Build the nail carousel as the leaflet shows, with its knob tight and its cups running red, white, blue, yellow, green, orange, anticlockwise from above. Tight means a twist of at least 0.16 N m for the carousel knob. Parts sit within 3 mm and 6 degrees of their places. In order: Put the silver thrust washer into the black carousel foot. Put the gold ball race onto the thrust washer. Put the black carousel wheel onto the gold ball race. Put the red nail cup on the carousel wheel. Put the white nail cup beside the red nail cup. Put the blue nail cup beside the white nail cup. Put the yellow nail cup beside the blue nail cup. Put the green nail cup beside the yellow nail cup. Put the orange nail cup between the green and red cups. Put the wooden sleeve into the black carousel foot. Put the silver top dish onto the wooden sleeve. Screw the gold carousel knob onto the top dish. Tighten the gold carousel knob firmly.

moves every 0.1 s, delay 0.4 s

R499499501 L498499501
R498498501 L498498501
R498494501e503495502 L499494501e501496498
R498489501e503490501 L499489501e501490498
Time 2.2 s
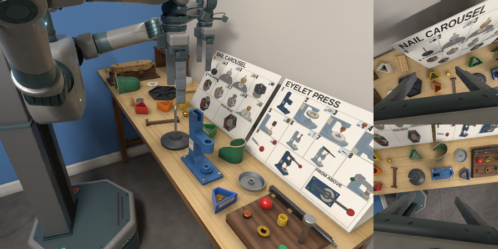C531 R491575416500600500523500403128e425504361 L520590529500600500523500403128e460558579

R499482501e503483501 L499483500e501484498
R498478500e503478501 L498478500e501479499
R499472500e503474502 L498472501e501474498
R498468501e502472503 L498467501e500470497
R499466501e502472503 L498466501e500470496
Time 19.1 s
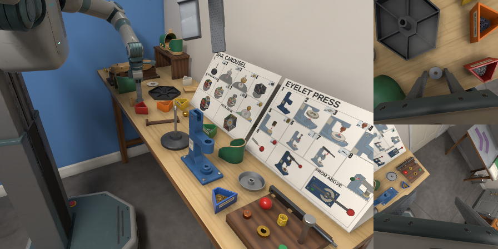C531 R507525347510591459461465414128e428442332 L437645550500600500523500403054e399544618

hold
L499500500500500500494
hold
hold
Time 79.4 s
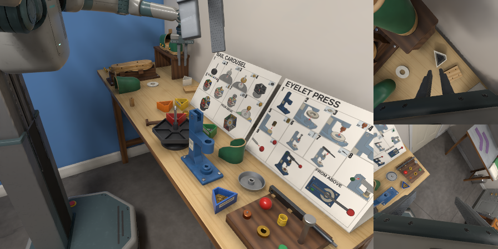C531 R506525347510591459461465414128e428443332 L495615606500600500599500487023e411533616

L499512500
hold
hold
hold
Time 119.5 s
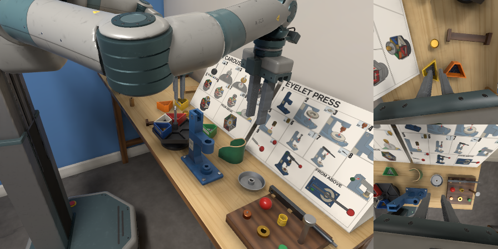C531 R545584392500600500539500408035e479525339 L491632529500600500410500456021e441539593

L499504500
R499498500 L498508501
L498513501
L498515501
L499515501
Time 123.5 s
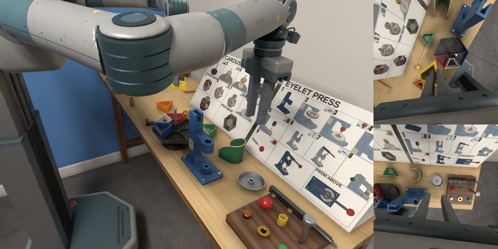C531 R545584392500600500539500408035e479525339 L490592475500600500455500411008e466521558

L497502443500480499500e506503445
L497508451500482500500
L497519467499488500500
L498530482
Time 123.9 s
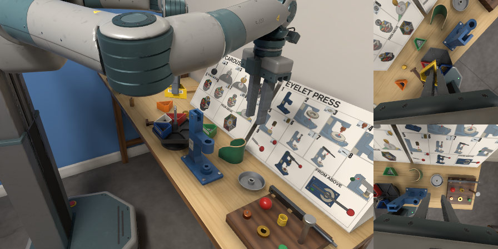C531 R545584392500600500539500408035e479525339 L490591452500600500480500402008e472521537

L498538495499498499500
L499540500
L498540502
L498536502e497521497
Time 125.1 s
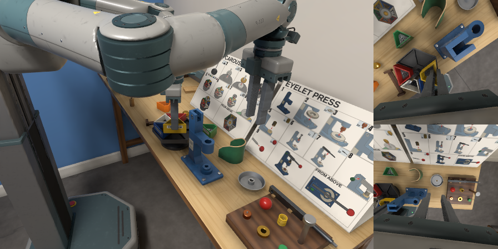C531 R545584392500600500539500408035e479525339 L489619436501600500499500400008e471538518

hold
hold
L499500501
L499501501
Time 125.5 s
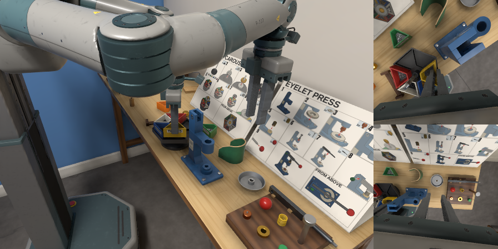C531 R545584392500600500539500408035e479525339 L489622436501600500499500400008e471540518

L499503501
L499504500
L499504500
L499504500
L499504501
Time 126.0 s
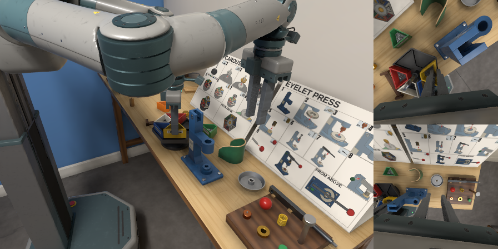C531 R545584392500600500539500408035e479525339 L489623436501600500499500400008e471540518

L498505501
L498505501
L499504501
L499502501
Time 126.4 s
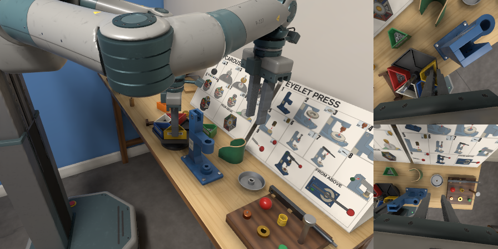C531 R545584392500600500539500408035e479525339 L489625436501600500499500400008e470541517

L499501501
hold
hold
L499501501500500500515
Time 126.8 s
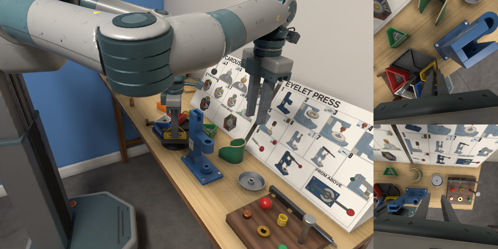C531 R545584392500600500539500408035e479525339 L489626436500600500499500400008e470543517

L499500501500500500513
hold
hold
hold
hold
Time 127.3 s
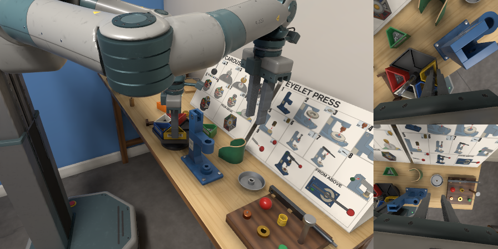C531 R545584392500600500539500408035e479525339 L489626436500600500499500400012e470543517

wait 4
L498495501
L498489501
L499478501e504486502
Re502499502 L499468501
L500455501
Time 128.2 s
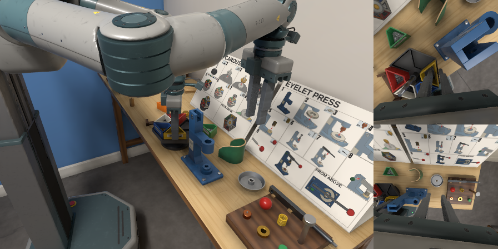C531 R545584392500600500539500408035e479525339 L489627436500600500499500400021e470543517

L500448502500501500500
L504452507500505500500
L509462512500510500500
L514477516500515500500
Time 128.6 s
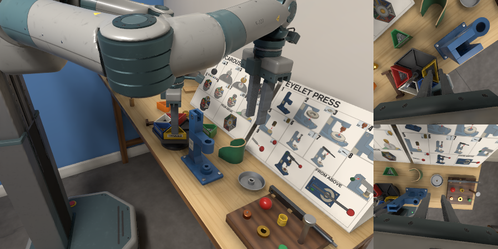C531 R545584393500600500539500408035e479525339 L489617436501600500499500400021e472536518

L515489517500519500500
L518497519500521500500e500494511
L519500520500522500500
L520502521500522500500
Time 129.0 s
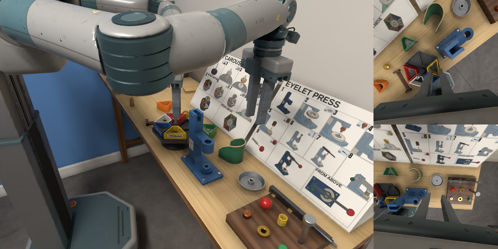C531 R545584392500600500539500408035e479525339 L491604438501600500492500400021e473530520

L520503521500522500500
L520503522500522500500
L520503521500522500500
L520504522500521500500
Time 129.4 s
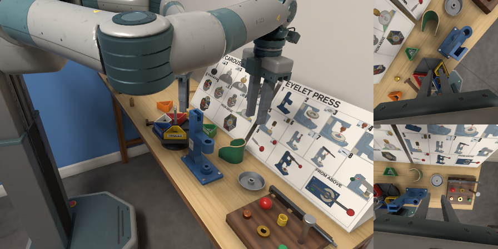C531 R545584393500600500539500408035e479525339 L498603444501600500468500405021e473527525

L520504521500522499500
L520504522500522499500
L520504522500522499500
L519505521500522500500
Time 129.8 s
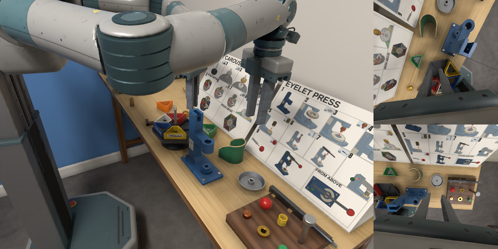C531 R545584392500600500539500408035e479525339 L506604451500600499445499417021e473527529

L518508519500521500500e499502502
L516514518500519500500
L515523517500516499500
L510537513500511499500
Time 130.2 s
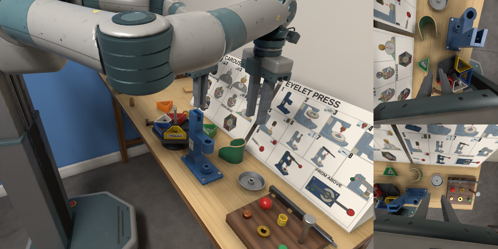C531 R545584392500600500539500408035e479525339 L514606459500600499423499436021e472528533

L506548508
L502550504
L500544501
L498531500
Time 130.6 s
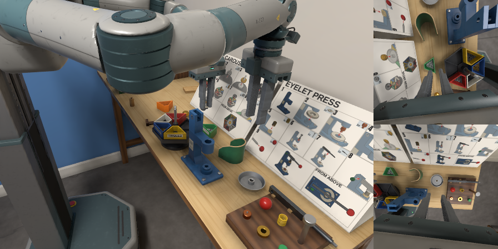C531 R545584392500600500539500408035e479524339 L519614464500600499412499453021e471532534

L498520500
L498510501e500505494
L499504501
hold
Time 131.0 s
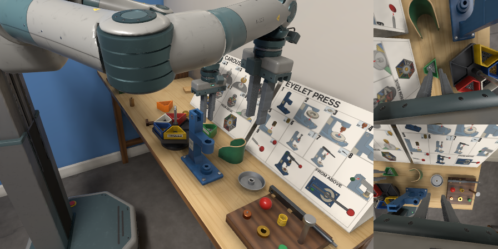C531 R545584392500600500539500408035e479524339 L520628465499600499411499455021e470540532

hold
hold
L499503500
L499508500
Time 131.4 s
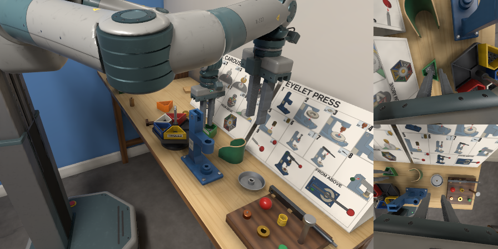C531 R545584392500600500539500408035e479524339 L520632465500600499411500454021e470542530

L499513500500499500500
L499515501
L499515501
L499512501
L499507500
hold
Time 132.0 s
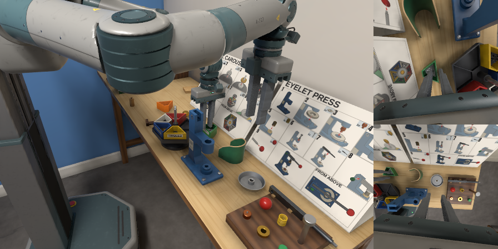C531 R545584392500600500539500408035e479524339 L520635465500600499411500454021e469544530

hold
L499499501500500500479
hold
hold
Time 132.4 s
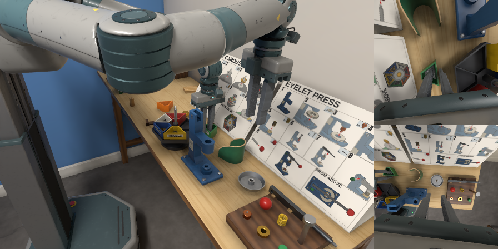C531 R545584392500600500539500408035e479524339 L521640465500600500411500454021e468547528

hold
L498500501
hold
hold
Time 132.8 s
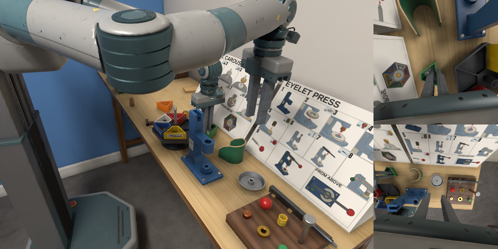C531 R545584392500600500539500408035e479524339 L521640465500600500411500454008e468547528

L498496501
L498491501
L499486500500499500500
L499482500500498500500
L498477501500494500500
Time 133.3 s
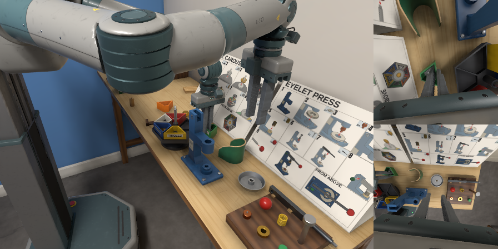C531 R545584392500600500539500408035e479524339 L521640465500600500411500454008e468547528

L498471502500490500500
L498462500500486500500e505478505
L497457498500482500500
L496462496500479500500
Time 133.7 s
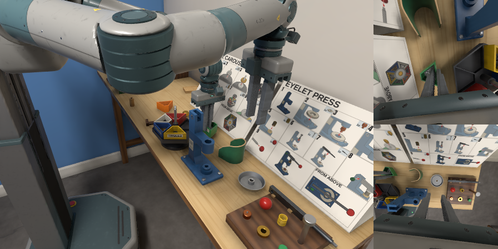C531 R545584393500600500539500408035e479524339 L521636465500600500412500453008e469545529

L495472495500478500500
L495482495500478500500
L496487495500478500500
L496489495500478500500
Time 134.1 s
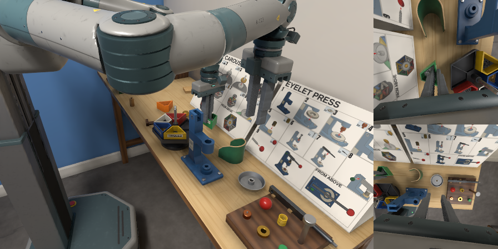C531 R545584393500600500539500408035e479524339 L520623464500600499422500438008e471537532

L496489494500477500500
L496489493500477500500e501495493
L495490493500478500500
L494491493500478500500
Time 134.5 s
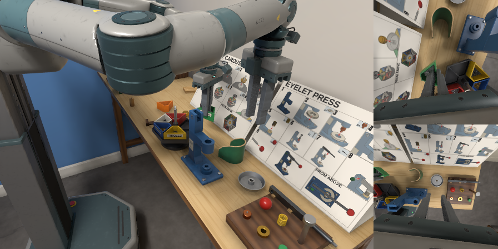C531 R545584392500600500539500408035e479524339 L519618463500600500438500422008e471535532

L494492493500478500500
L494492493500478500500
L494492493500478500500
L493493492500478500500
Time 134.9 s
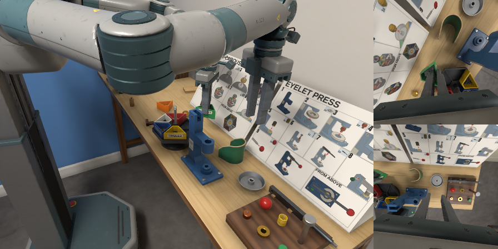C531 R545583392500600500539500408035e479524339 L518614460500600500461500408008e471533530

L493494492500477499500
L493495492500477499500e501498494
L493495492500478500500
L492495492499478500500
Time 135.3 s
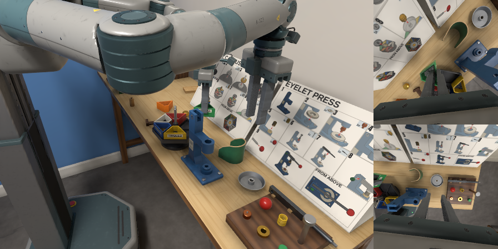C531 R545584392500600500539500408035e479524339 L517612458500600500487500401008e472533529

L492496492499478500500
L492497492500478500500
L491498492500478500500
L491499491500477500500
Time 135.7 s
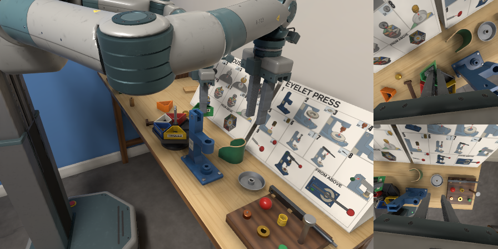C531 R545584392500600500539500408035e479525339 L515611455501600500514500401008e472533528

L491500491500477500500
L491500491500478500500
L491500491500478500500e500501492
L491499492500478500500
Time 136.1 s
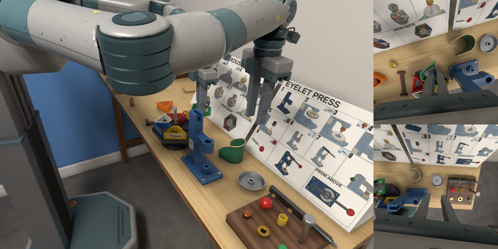C531 R545584393500600500539500408035e479525339 L512610452501600500539500408008e472533526

L491499492500478500500
L491500492500479500500
L492501493500480499500
L494501495500484499500
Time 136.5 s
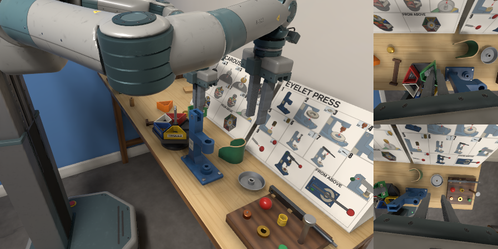C531 R545584392500600500539500408035e479525339 L510611448500600500562500422008e472534524

L495502497500488500500
L495506498500493500500
L495510499
L495513500
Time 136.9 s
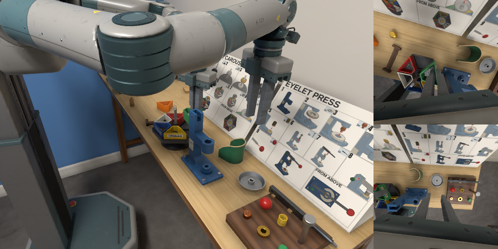C531 R545584392500600500539500408035e479525339 L507611445501600501582500442008e472535522

L496514501
L496515502
L497515502
L497514502
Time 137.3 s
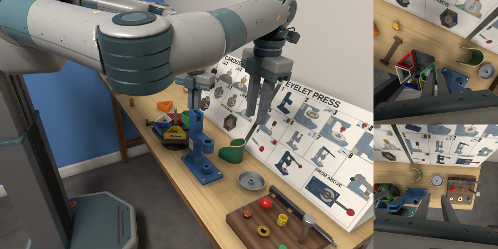C531 R545584392500600500539500408035e479525339 L506614444501600501586500449008e471538522

L497512502
hold
hold
hold
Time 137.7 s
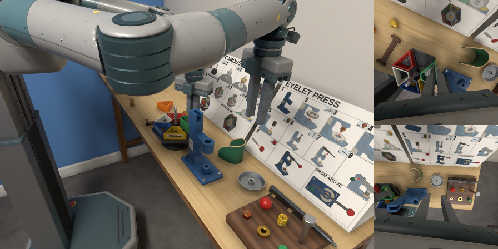C531 R545584392500600500539500408035e479525339 L505619444501600501586500449008e471541522

L498499501
hold
hold
L498500501
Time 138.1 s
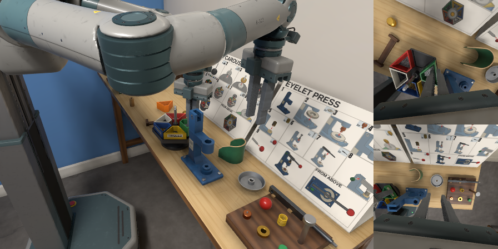C531 R545584392500600500539500408035e479525339 L505622445501600501586500449008e470543522

L497501501
L497502501
L497503500
L498504500
L498504500e499501497
L499505501
L499504501
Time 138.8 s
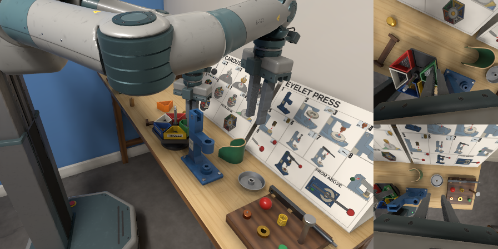C531 R545584392500600500539500408035e479525339 L504623445501600501586500449008e470543522

L498505501
L498503501
L498502501
hold
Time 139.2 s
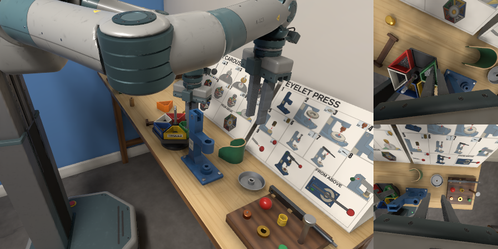C531 R545583392500600500539500408035e479524339 L504624445501600501586500449008e470544522

hold
L498500501500500500515
L498499501500500500513
hold
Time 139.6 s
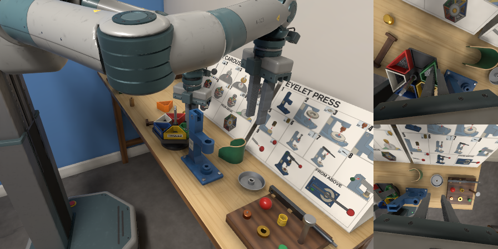C531 R545584392500600500539500408035e479524339 L504626445501600501586499449008e470545522

hold
L499498500
hold
hold
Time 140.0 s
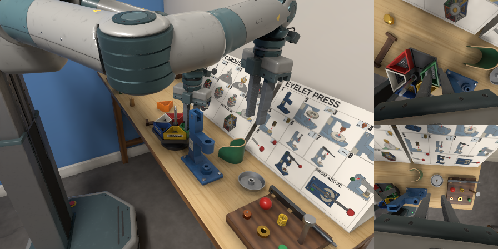C531 R545584392500600500539500408035e479524339 L504626445501600501586500449021e470545521

hold
L499499501
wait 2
L499495501
L499489501
L499478501
L498468501
L498455501e505474504
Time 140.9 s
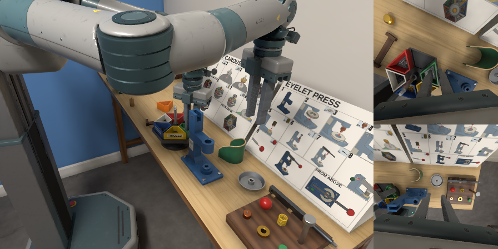C531 R545584392500600500539500408035e479524339 L504626445501600501586500449021e470545521

L496447504
L493447515500504500500
L487457529500508500500
L482475545500512500500
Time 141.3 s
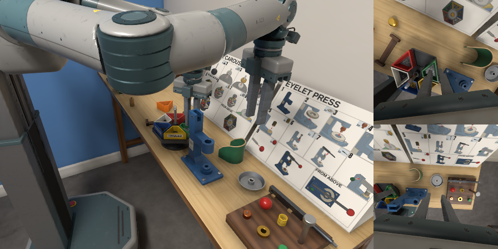C531 R545584392500600500539500408035e479524339 L504617445501600501586500449021e471539523

L477492556500515501500e492494556
L475503562500517501500
L474507563500518501500
L474508563500518501500
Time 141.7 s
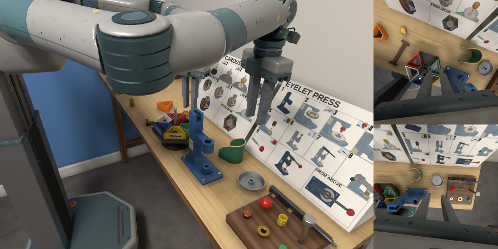C531 R545584392500600500539500408035e479524339 L502602450502600500583499444021e472532528

L474508563501518501500
L474508563501518501500e474500558
L474508564501518501500
L474507564500518501500
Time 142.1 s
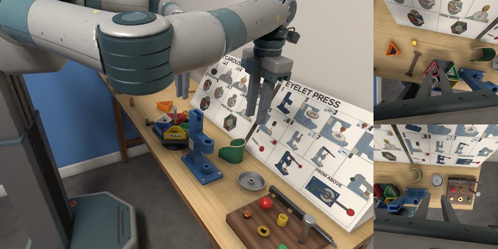C531 R545584393500600500539500408035e479525339 L494603471502600500571499429021e468530549

L474507564500518501500
L474507563500517500500e461497553
L475508562501517500500
L476514560501518500500
